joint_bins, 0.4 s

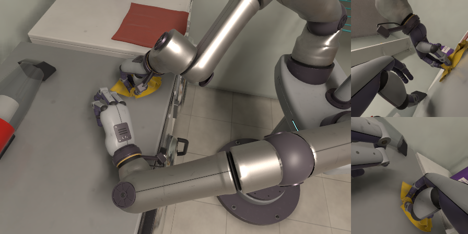R joints -31 63 71 -64 65 110, 658 -16 21, 2 -2 -100, 71 -71 3, 1, tips 18 48 132, 24 67 136, 5 64 134, -11 29 80. L joints 9 71 37 85 72 -135, 739 79 66, 57 -70 -44, 4 56 -83, 40, tips 17 -23 137, 25 -80 138, 6 -80 138, -11 -31 88. Camera 607 453 574, -9 -55 -83, -100 8 5

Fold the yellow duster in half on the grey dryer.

126 126 119 134 135 117 58 127 103 136 130 141 132 128 141 133 128 130 136 128 128 128 128 128 128 98 128 128 128 128 128 128 128 128 128 128 128 128
